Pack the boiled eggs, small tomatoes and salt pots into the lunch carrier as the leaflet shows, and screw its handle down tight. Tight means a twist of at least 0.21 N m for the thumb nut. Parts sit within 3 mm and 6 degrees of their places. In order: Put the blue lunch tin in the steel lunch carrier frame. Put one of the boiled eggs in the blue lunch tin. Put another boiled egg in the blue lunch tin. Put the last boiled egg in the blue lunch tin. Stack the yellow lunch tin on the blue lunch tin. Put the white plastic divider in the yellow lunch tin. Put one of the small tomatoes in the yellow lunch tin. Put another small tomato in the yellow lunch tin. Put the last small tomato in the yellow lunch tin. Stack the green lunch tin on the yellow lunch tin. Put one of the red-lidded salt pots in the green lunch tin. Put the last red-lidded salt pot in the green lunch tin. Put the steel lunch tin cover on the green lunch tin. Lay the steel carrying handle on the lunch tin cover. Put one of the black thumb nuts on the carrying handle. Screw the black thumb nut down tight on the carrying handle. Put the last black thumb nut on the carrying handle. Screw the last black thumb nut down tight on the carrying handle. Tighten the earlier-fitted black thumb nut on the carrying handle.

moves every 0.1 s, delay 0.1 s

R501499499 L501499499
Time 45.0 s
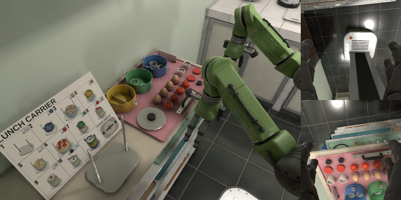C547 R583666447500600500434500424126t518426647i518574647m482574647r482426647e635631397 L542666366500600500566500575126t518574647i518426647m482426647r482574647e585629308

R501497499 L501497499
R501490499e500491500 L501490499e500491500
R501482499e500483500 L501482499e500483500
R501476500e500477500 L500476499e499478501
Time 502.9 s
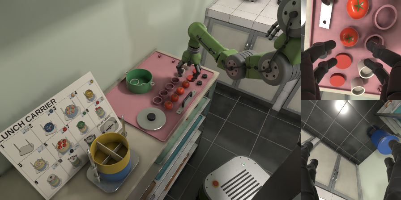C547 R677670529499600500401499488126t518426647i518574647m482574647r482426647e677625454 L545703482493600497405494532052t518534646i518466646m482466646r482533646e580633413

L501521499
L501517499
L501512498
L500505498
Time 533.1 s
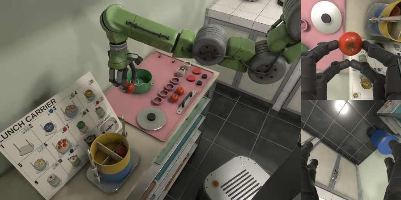C547 R676670529499600500401499488126t518426647i518574647m482574647r482426647e677625454 L470653408505599488446492416036t519525647i518473647m482493642r482506641e541600395

L492493485500519500500
L493495488500518500500
L497497493500511500500
hold
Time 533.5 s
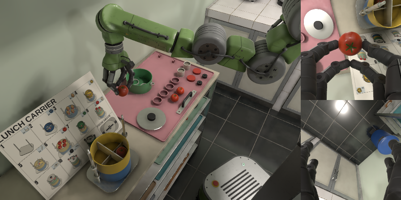C547 R676670529499600500401499488126t518426647i518574647m482574647r482426647e677625454 L466650402501599487426492433036t519525647i518473647m482493642r482506641e540598393

hold
hold
L501499499
L501499498500501501500
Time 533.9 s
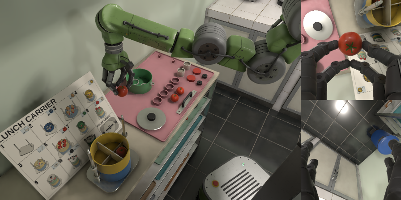C547 R676670529499600500401499488126t518426647i518574647m482574647r482426647e677625454 L466650402501599487426492433036t519525647i518473647m482493642r482506641e540598393

L498498494500508500500
L496498490500515500500
L495498487500519500500
L496498487500519500500
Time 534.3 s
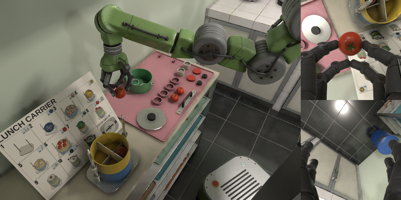C547 R676670529499600500401499488126t518426647i518574647m482574647r482426647e677625454 L465650400499599487417492445036t519525647i518473647m482493642r482506641e540597392

L496498486500519501500
L497499486500519501500
L496500485500519500500
L496500485500519500500
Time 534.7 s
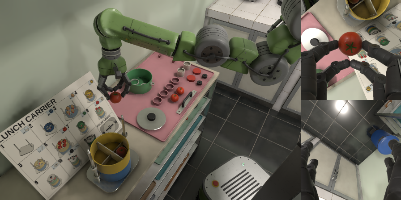C547 R676670529499600500401499488126t518426647i518574647m482574647r482426647e677625454 L462650394495599488405492469036t519525647i518473647m482493642r482506641e541597389

L496502485500519500500
L496503485500519501500
L496503484500519501500
L497502484500519501500
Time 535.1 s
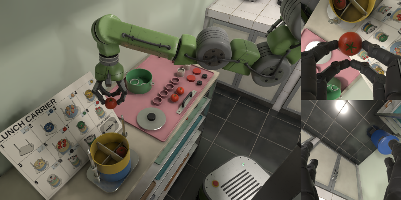C547 R676670529499600500401499488126t518426647i518574647m482574647r482426647e677625454 L460651388492599490400492497036t519525647i518473647m482493642r482506641e541598386

L497503484500519500500
L497504484500519500500
L497504483500519500500
L497504482499519501500
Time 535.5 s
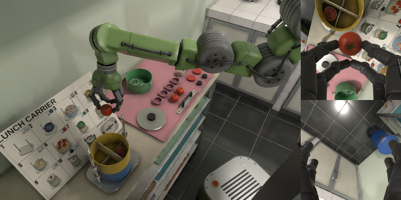C547 R676670529499600500401499488126t518426647i518574647m482574647r482426647e677625454 L458653381490599492403492524036t519525647i518473647m482493642r482506641e541598383

L498504482500519501500
L498503482500519501500
L498503482500519500500
L497503483500519500500
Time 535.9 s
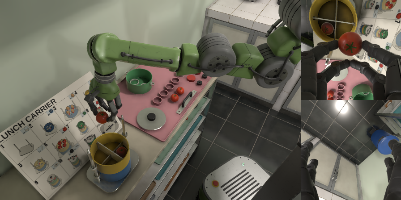C547 R676670529499600500401499488126t518426647i518574647m482574647r482426647e677625454 L456655374487599495414491550036t519525647i518473647m482493642r482506641e542598379

L497504483500519501500
L497505484500519501500
L498507485500519500500
L499506486500519500500
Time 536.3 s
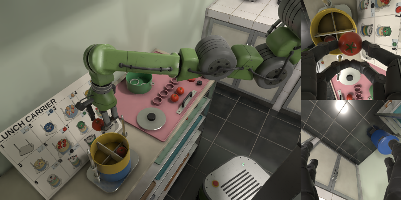C547 R676670529499600500401499488126t518426647i518574647m482574647r482426647e677625454 L455658367487599499431491572036t519525647i518473647m482493642r482506641e540598376

L499507487500519501500
L500508488500518501500
L500510488500517500500
L499513488500515500500
